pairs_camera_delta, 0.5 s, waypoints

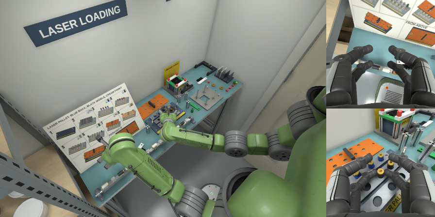R 28 9 1056, 0 -45 89, 100 -1 0, 30, tips 19 -23 146, 18 23 147, -18 14 148, -18 -14 148. L -230 203 743, -42 32 85, 55 -65 52, 30, tips 18 23 147, 18 -23 147, -18 -23 147, -18 23 147. Base. Camera 874, 0 -62 -78

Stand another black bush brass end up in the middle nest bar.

R: position x=+0 y=+0 z=+0 rotation rx=-0.1 ry=+0.0 rz=-0.1 grip=+2 thumb thumb_x=+0 thumb_y=-1 thumb_z=+0 index index_x=+0 index_y=+2 index_z=+0 middle middle_x=+0 middle_y=+1 middle_z=+0 ring ring_x=+0 ring_y=-1 ring_z=+0 | L: position x=+20 y=+9 z=+1 rotation rx=+1.4 ry=-5.7 rz=-13.0 grip=+1 thumb thumb_x=+0 thumb_y=+1 thumb_z=+0 index index_x=+0 index_y=+0 index_z=+0 middle middle_x=+0 middle_y=+0 middle_z=+0 ring ring_x=+0 ring_y=+0 ring_z=+0 | base forward=+0 left=+0 turn_left=+0.0
